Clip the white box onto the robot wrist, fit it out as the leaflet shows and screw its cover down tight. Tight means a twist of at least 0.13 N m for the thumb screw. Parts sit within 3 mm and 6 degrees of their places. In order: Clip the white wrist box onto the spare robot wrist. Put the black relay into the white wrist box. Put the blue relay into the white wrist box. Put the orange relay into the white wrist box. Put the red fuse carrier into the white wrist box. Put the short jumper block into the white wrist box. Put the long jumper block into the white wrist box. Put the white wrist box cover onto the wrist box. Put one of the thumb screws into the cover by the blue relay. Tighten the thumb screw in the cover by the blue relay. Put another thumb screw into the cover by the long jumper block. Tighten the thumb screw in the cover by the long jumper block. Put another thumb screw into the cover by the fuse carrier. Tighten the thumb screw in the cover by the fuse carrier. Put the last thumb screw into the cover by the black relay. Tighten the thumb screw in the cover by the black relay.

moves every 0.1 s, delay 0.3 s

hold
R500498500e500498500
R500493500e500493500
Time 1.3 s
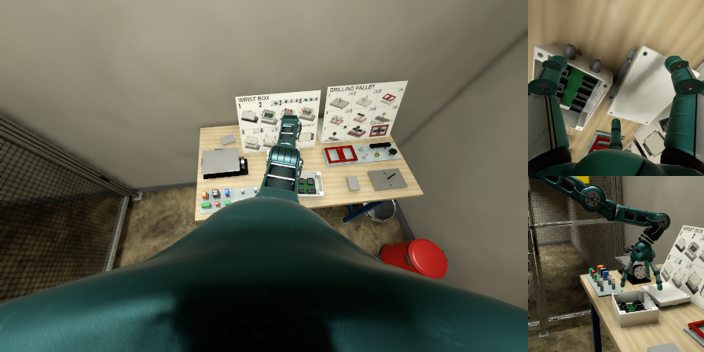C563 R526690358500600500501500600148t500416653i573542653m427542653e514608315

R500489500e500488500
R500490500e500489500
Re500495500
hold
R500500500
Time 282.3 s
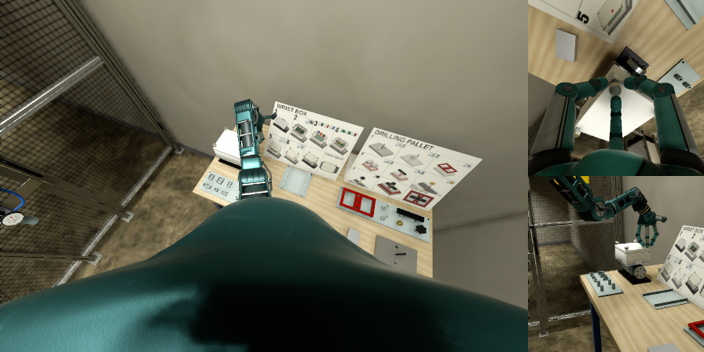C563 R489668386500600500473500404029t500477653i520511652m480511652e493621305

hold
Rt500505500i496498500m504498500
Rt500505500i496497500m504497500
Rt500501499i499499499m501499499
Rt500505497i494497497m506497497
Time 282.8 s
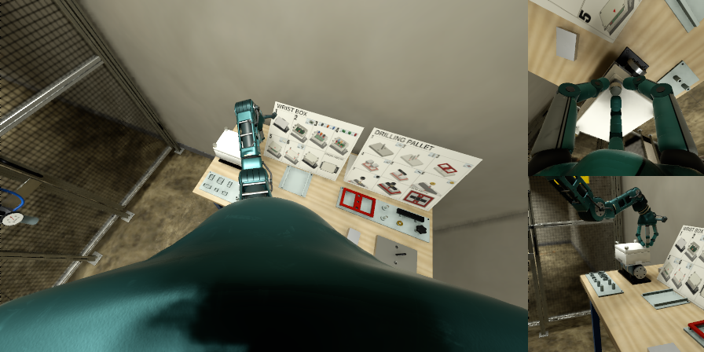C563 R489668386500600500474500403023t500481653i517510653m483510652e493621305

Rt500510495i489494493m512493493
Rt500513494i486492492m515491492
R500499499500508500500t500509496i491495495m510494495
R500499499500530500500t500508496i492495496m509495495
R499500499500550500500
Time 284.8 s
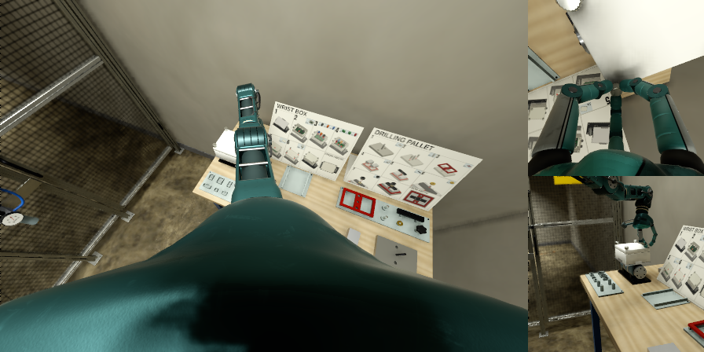C563 R489668386498597526480474595015t500485651i513508651m485509652e493597322

R501500501491560511500
R501499502488560508500i486492492m514491492
R501499502487559506500
R500499501490554504500
R501499500495549502500
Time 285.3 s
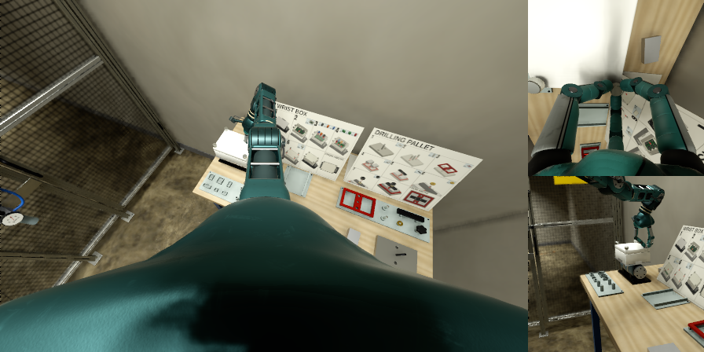C563 R489668386500599516577490564014t500485651i514508652m487508651e502597322

R501499500498548500500
R501500499500553500500
R501500499501559500500
R501499499501561499500
R500499499501552499500
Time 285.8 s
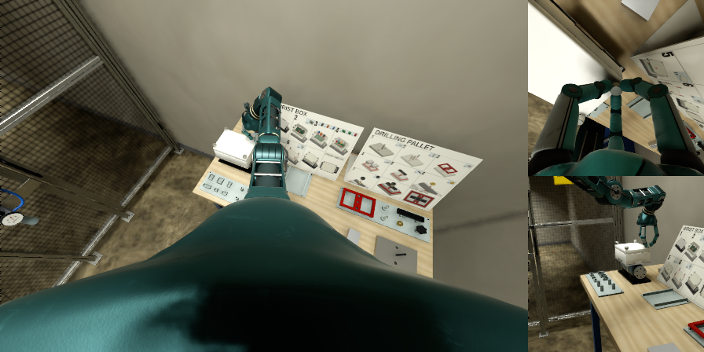C563 R489668386500600499597499476014t500485651i514508651m487508651e504609316

R500499499501530500500
hold
R500499499501501499500
hold
hold
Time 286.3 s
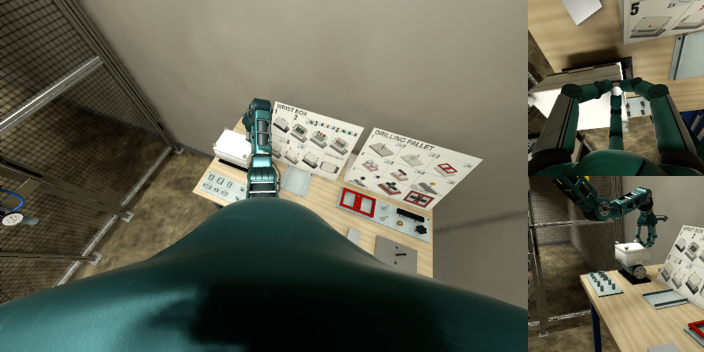C563 R489668386499600499543499410014t500485651i514508651m487508651e499621305

Rt500506498i492495496m508495496
Rt500501499i498499499m501499499
R501499499501499499500t500499500i501500500m499500500
R501500499501494499500t500499500i501501500m499501500
R501500499500476499500t500498500i501501500m498501500
R501500500500456500500t500498500i502501500m498501500
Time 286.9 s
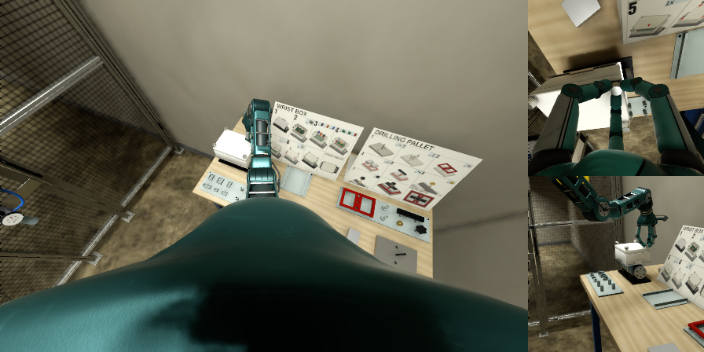C563 R488668386499600499542500409016t500484652i514508652m486508651e499621305

R501500501500445500500t500497499i503501500m497502500
R501500501500443500500m498501500
R500499501501448500500t500498500m498501500
R500499501501454501500t500498501i502501501m498501501
R500499500503454500500m498501501
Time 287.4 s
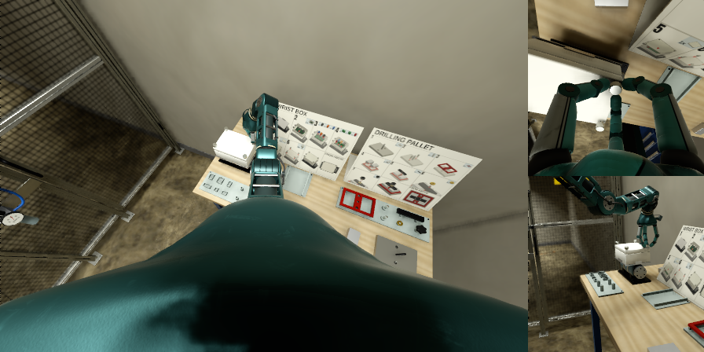C563 R489668386501600500587499452023t500480652i517510652m483510651e502616310

R500498498509450498500m498501501
R499499497513445496500
R500500497513443494500
R500498499511443492500
R499499498508443490500t500499500
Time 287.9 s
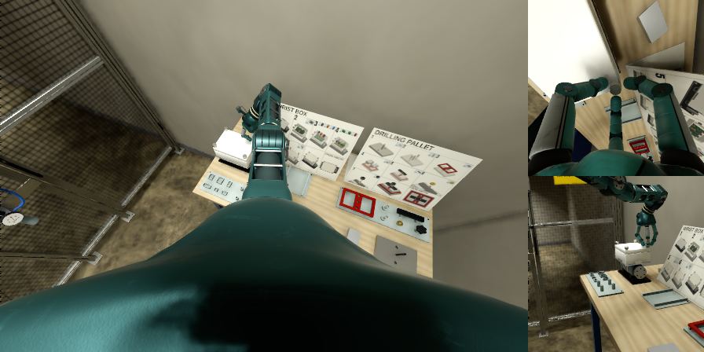C563 R489668386500600509593496537028t500477652i519511653m481511652e504598322

R499499499506444488500i501501500
R499499500504444486500
R499499500502444485500
R499500500500444485500
R500501500498444486500
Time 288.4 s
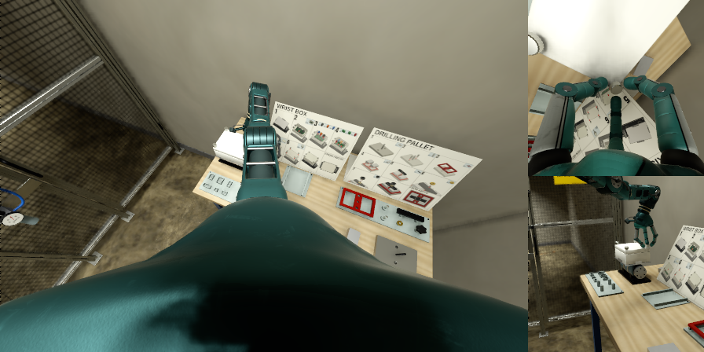C563 R489667386497597525517476596029t500477652i520511653m481511652e498596323

R500501501496444487500
R499501501493444488500
R499501502491443489500
R499501502489443491500
R500501502489443494500
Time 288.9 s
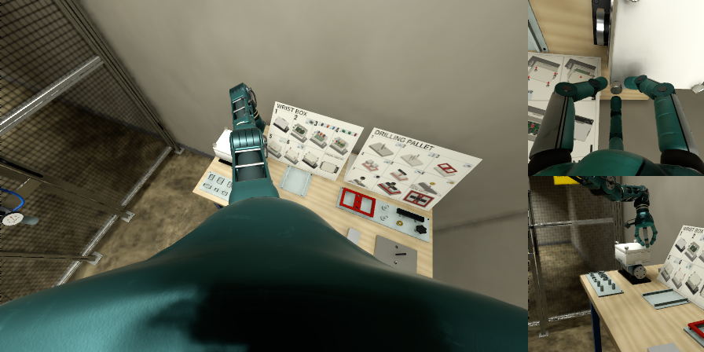C563 R489667386497598519424485563030t500477652i520512653m481511652e489597322

R500500502491451496500
R501500500496472498500
R500500500499490499500
hold
hold
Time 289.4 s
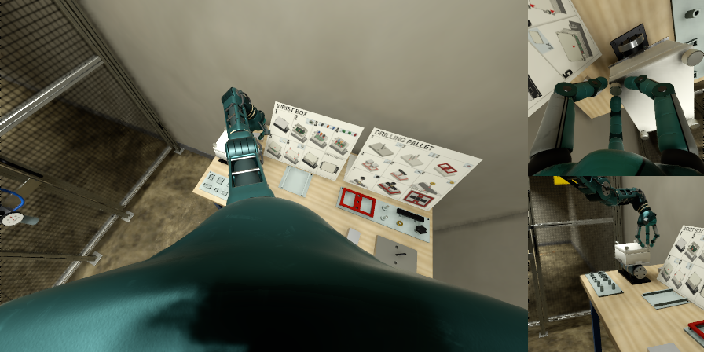C563 R489668386500600500403500477030t500477652i520512653m481511652e486603318

Rt500504500i496498500m504498500
Ri495497500
Rt500505500m505497500
Rt500505500i495497500m505497500
Rt500504500i495497500m505497500
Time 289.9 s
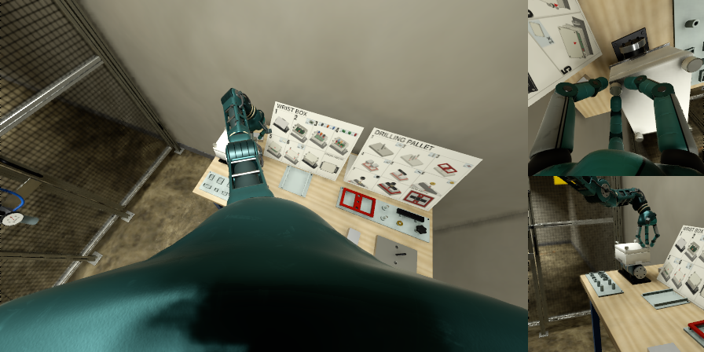C563 R489668386500600500404500474026t500478652i519511653m482510653e486604317

Rt500505500m500500499
Rt500502499i496498498m505497498
Rt500508496i489494493m513493493
Rt500512494i484491490m518489490
Rt500512494
R500500499502509501500
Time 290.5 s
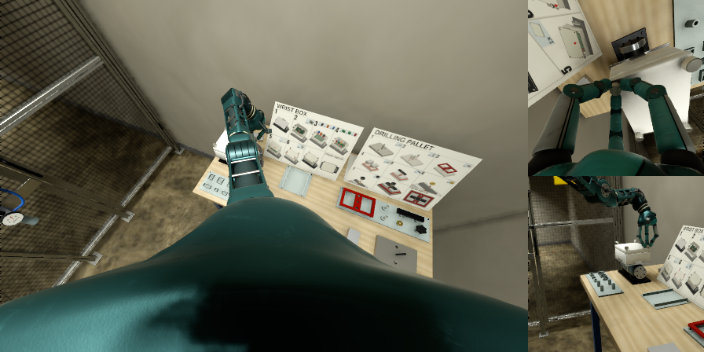C563 R489668386500600500404500474017t500483653i514508653m485509653e486604317

R500500499506530502500
R500500498509548504500
R500500498511556506500t500512494m517490490
R500500498511557508500t500513493i483490490m520488488
R500500499510557510500t500515492i481489488m522487486
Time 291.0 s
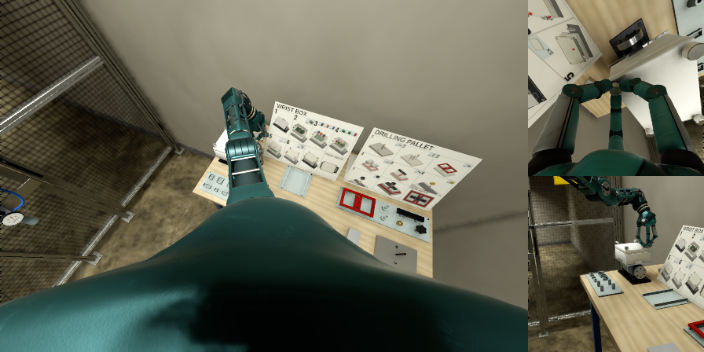C563 R489668386499600506400499500015t500484652i513507652m486508653e486603318

R500499499507557512500t500515492i480489487m523486484
R500499499505557514500
R501499500503556515500m524486484
R501499500500556515500
R501499501498556514500
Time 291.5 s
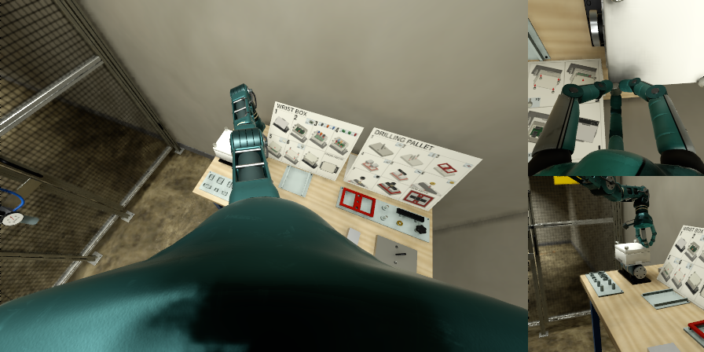C563 R488668386498597524449478583014t500486651i512507652m485509653e489597322

R501499501496556514500
R501499501494556513500t500513494i478489486m524486484
R501499502492557511500
R501500502489558509500i478489485m523487485
R501500502487558507500i478489486
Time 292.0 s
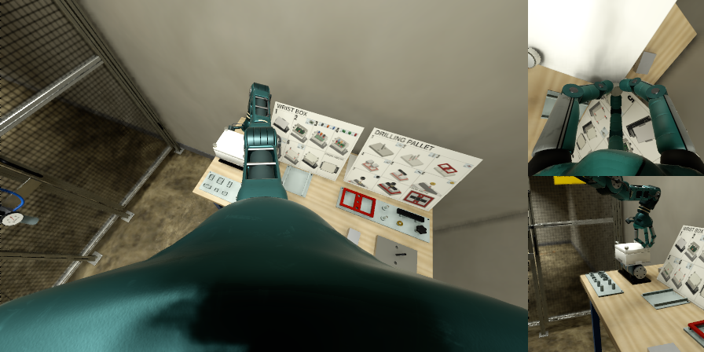C563 R489668386499597522547481586014t500486651i513508653m486508653e498597323

R501499502488555504500i478489486
R501500501492550502500i478489486
R500500499497546501500t500515492i478489486
R500499498500548500500i479490487
R500500498501553500500i479490487
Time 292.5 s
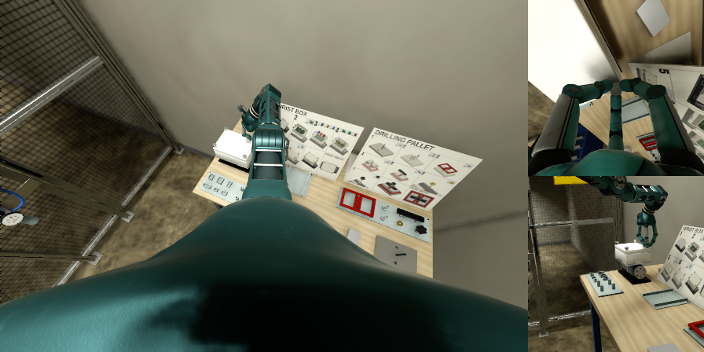C563 R489668386501600501600499508014t500485652i513507652m486508652e504598322

R500500498501551500500i479490487
R500499499501543500500i478489486
R500499500501534499500i478489487m521488487
R500499500501526499500i478489486m520489487
R500499500501519499500i478489486
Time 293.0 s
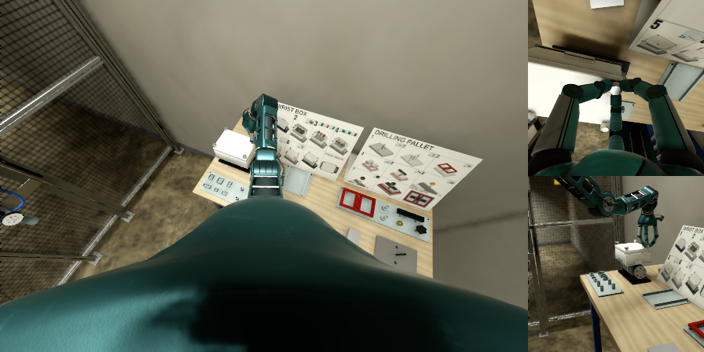C563 R489668386499600499572500430013t500484652i513508652m488507652e502617309

R500499500501514499500i478489486
R500499500501509499500i478489486
R500499500501505499500
hold
hold
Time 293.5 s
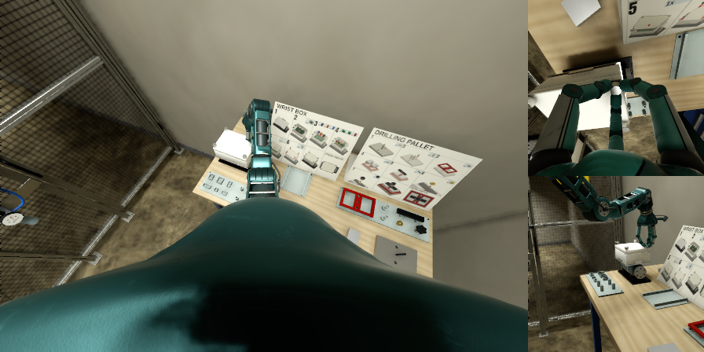C563 R488668386499600499542500409014t500484652i513508652m488507652e499621305

R500499500500501500500
Rt500515492i479489487m519489488
Rt500507497i490495495m510495495
Rt500499500i500500501m501500500
R500499500500500500500i501500500m499500500
R500500500t500499500i501501500m499501500
Rt500499499i501501499m498501499
R500501500500500500500t500497499i502501499m497501499
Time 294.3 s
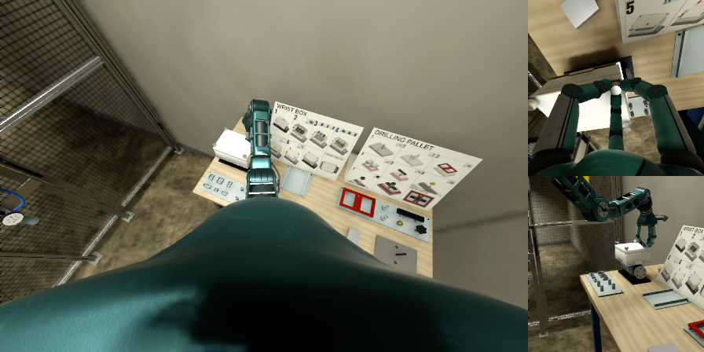C563 R489668386500600500540500408015t500483652i514508653m487507652e499621305

Rt500493500i506504499m493504500
Rt500495501
Rt500499500i502501500m498501500
R500494500t500496500i504503500m495503500
R500486500t500490500i508505500m491505500
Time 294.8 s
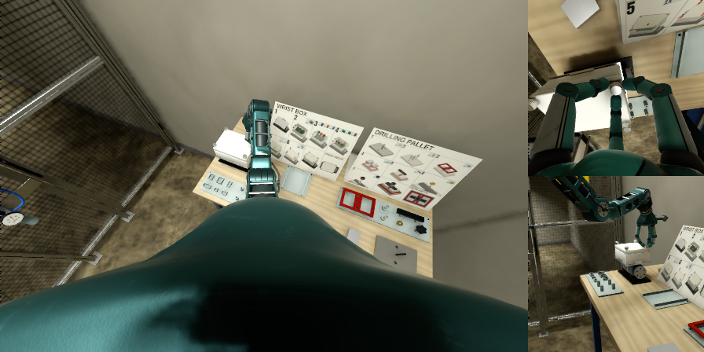C563 R489668386500600500540500409027t500477652i518511652m482511652e499621305

R501478495500498500500t500485500i513508500m487508500
R501475487500495500500t500487500i512507500m488507500
R502476477500492500500
R503480469500489500500
R503484464499487500500
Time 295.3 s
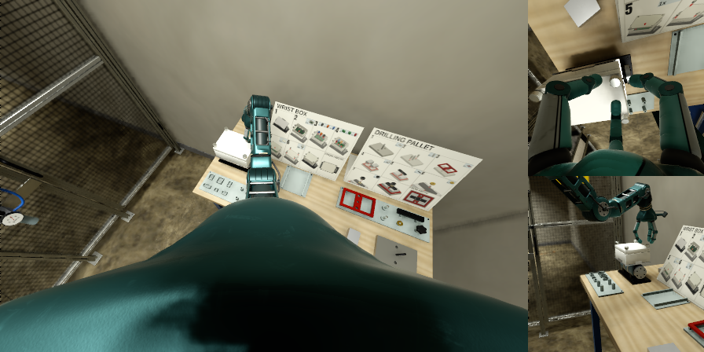C563 R489662385500600500542500409052t500465652i529517652m471517652e499621305

R503486464499487500500
R502488469499489500500
R502491477499491500500
R501495487
R501498495499498500500
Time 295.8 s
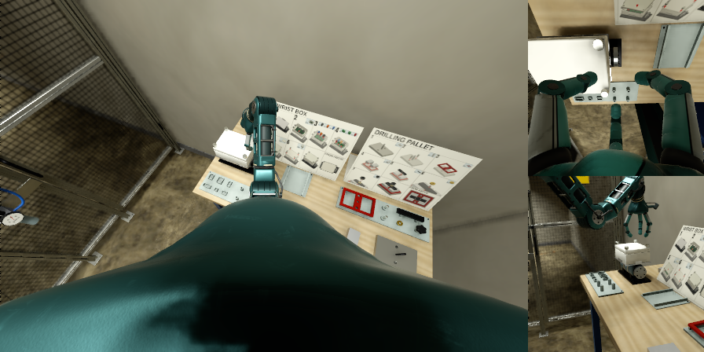C563 R490652369500600501559501419064t500460652i535520652m465520652e501628298

R500500499
hold
hold
hold
hold
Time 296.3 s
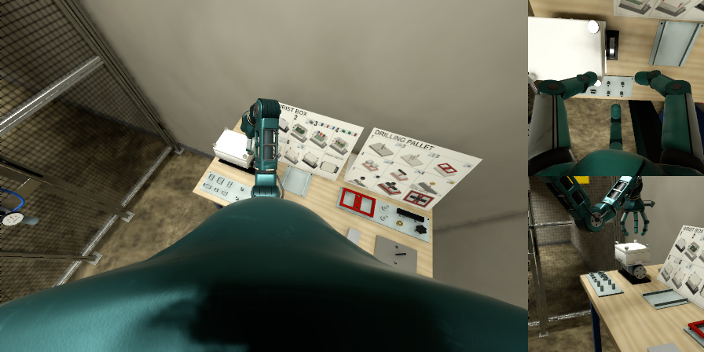C563 R491650364500600500564500423064t500460652i535520652m465520652e502630295

hold
hold
hold
hold
hold
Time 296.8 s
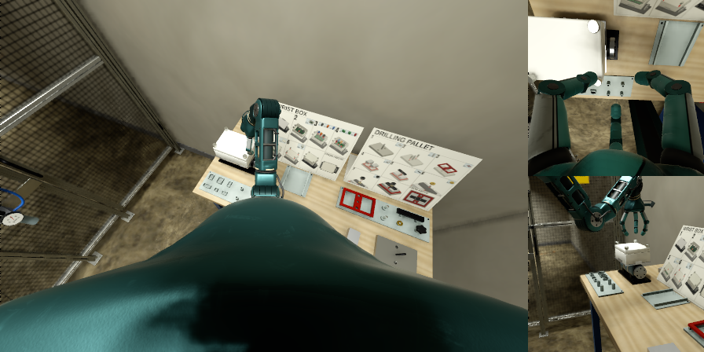C563 R491650364500600500564500423064t500460652i535520652m465520652e502629295

hold
hold
hold
hold
hold
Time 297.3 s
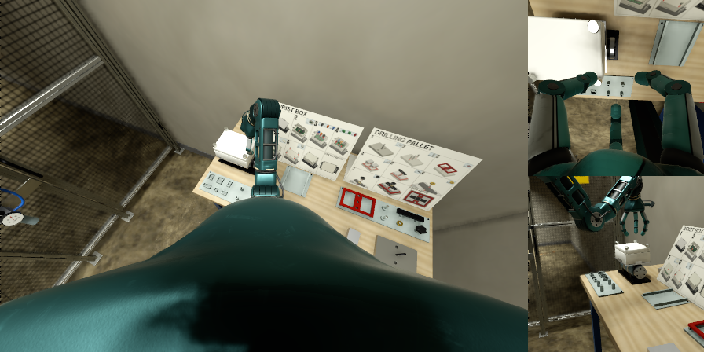C563 R491650364500600500564500423064t500460652i535520652m465520652e502629295

done
